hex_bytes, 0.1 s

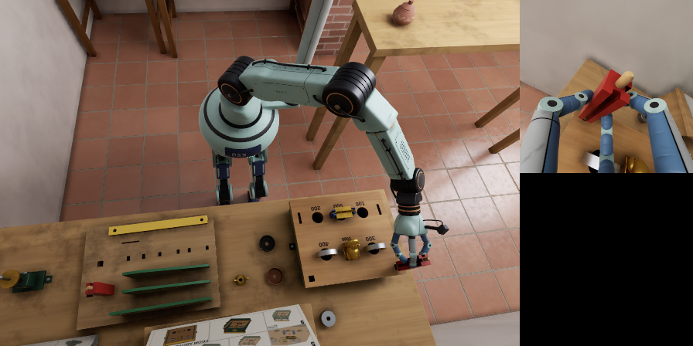R 527 874 138, 14 51 -85, -99 -1 -17, 31, tips 0 -29 147, 18 11 144, -17 11 144. Base. Camera 1870, 6 90 43, 100 -7 0

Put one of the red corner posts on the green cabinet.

7F180C8058087FE80CE2C800800800800800800800800800800800800
